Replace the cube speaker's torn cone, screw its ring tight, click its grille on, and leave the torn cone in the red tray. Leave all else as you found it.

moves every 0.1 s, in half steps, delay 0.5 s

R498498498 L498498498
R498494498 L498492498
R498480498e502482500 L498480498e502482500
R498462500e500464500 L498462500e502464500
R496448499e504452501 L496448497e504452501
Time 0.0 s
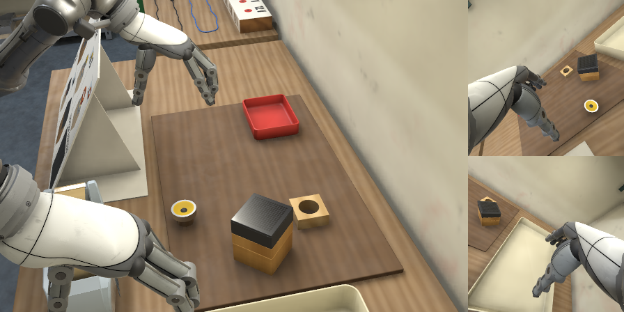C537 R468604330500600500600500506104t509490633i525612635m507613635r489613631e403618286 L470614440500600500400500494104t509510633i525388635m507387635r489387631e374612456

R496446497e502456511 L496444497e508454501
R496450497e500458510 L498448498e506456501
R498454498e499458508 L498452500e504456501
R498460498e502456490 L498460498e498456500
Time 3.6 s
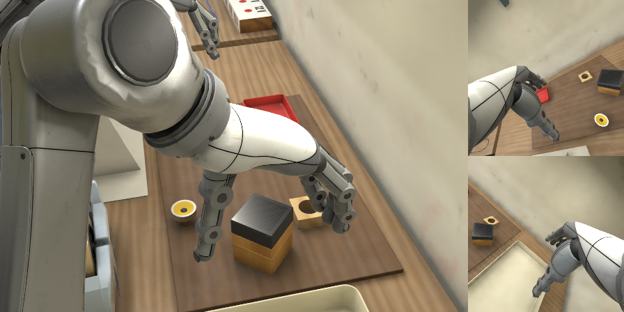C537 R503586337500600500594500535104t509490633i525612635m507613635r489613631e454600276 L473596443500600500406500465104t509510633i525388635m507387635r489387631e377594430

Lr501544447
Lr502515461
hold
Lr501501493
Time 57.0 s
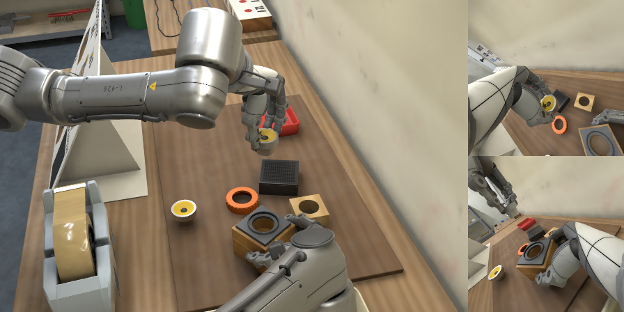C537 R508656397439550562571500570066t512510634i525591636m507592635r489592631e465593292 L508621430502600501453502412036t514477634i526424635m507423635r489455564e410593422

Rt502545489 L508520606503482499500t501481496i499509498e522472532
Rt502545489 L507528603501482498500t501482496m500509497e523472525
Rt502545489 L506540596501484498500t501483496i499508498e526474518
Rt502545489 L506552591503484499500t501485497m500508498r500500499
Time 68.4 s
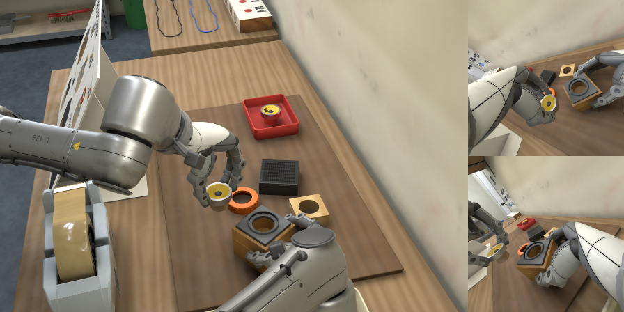C537 R508656397439550562571500570066t512510634i526591636m507592635r489592631e465593293 L493637406501600502432502427036t514477634i526425636m507424635r489455562e392600415

Rt502545489m500487499 L508508493t501490498i499506498m500504499
Rt502545489 L499506497t501492499i499505499m500502499
Rt502545489m500487498 Lt501491499m500503499r500500501
Rt502545489 L497500501500502500500t501489498i499506499m500504499
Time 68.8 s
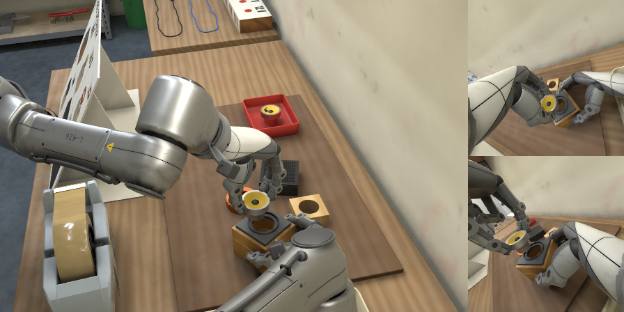C537 R508656397439550562571500570066t512510634i526591636m507592635r489592631e465593292 L504636399501600502425502433036t514477634i526425636m507424635r489454560e402599414

Rt502545489 Lt501488498
Rt502545489 Lt501489498r500500499
Rt502545489 L500500500t501489498
Rt502545489 L501502503
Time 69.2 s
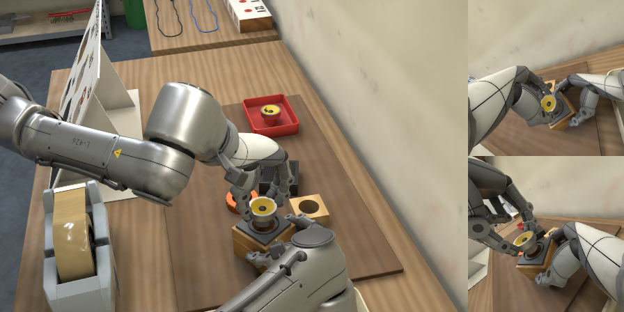C537 R508656397439550562571500570066t512510634i526591636m507592636r489592631e465593292 L505637398502600502425502434037t514478634i526424636m507424635r489453560e403599413

Rt503545489 L501506503501498498500
Rt503545489 L499512502
Rt503545489 L498518499
Rt503545489 L500518500
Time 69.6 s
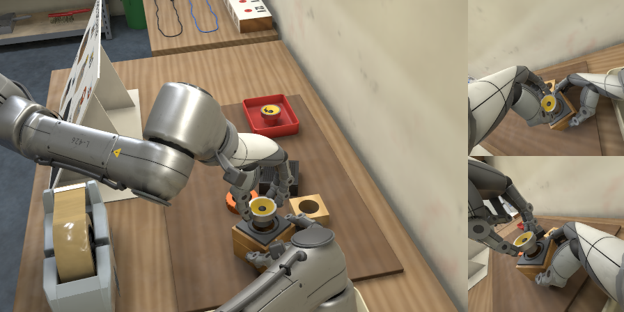C537 R508656397439550562571500570066t512510634i526591636m507592636r489592631e465593292 L505637399502600502425502434037t514477634i526424636m507424635r489453560e403598413

Rt503545489 L500516500
Rt503545489i497474496 L498512499
Rt503545489 L498510499
Rt503545489 L498508499
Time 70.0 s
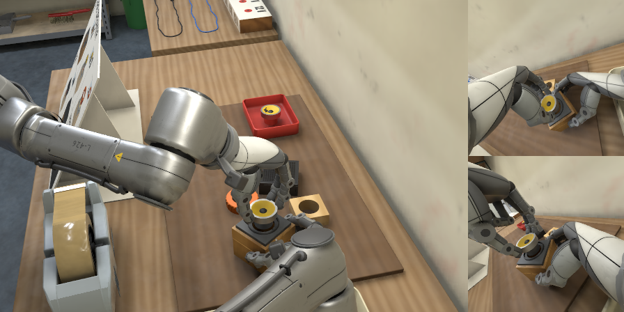C537 R508656397439550562571500570066t512510634i526591636m507592636r489592631e465593292 L505640399502600502425503434037t514477634i526424636m507424635r489453560e403599413

Rt503545489
Rt503545489
Rt503545489
Rt503545489
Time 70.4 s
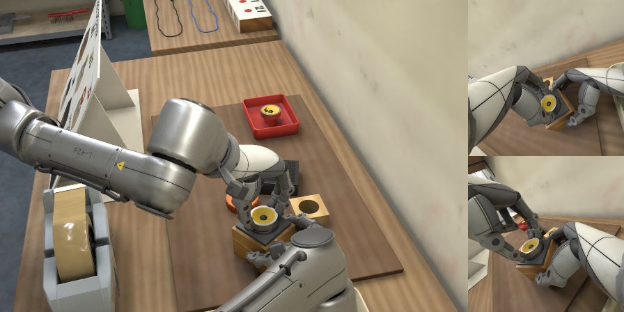C537 R508656397439550562571500570066t512510634i525591636m507592636r489592631e465593292 L506643399502600502425503434037t514477634i526424636m507424635r489453560e402599412

Rt503545489 Lt502490499
Rt503545489 Lt501495499i499503499m500502499
Rt503545489 Lt500500499i500499500m500499500
Rt503545489 Lt500501500
Rt503545489 Li500499500m500499500
Rt503545489 Lt500501500i500499500m500499500
Rt503545489 Lt500501500i500498500m500498500
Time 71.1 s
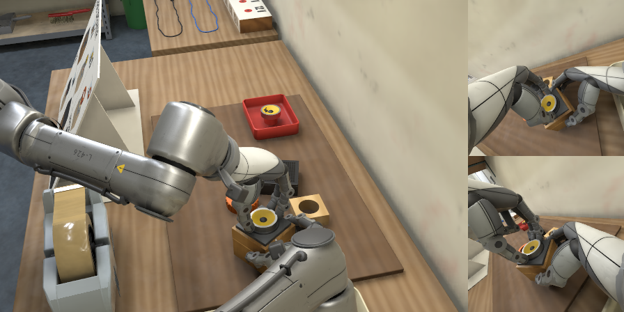C537 R508656397439550562571500570066t512510634i525591636m507592636r489592631e465593292 L505644399502600502425503434037t514478634i526424636m507424635r489453560e402599412

Rt503545489 Lt499505500i500495500m500495500r500501501
Rt503545489 Lt499507500i500491500m500492500r500502505
Rt503545489 Lt499509500i500489500m500490500r500501506
Rt503545489 Lt498510500i499489500m500489500r500501506
